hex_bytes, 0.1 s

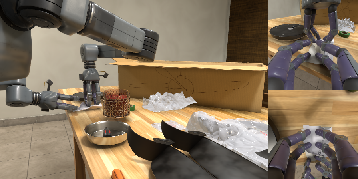R -213 275 1099, 7 99 -15, 39 -16 -91, 12, tips 22 -15 176, 22 15 176, -22 15 176, -22 -15 176. L -298 264 1065, 70 26 67, 70 -4 -72, 15, tips 22 17 176, 22 -17 176, -22 -17 176, -22 16 176. Camera 296, 0 18 98, 100 0 0

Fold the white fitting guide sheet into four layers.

800800800800800800E95800800800800800800800800800800800800800800800800800800E6C800800800800800800800800800800800800
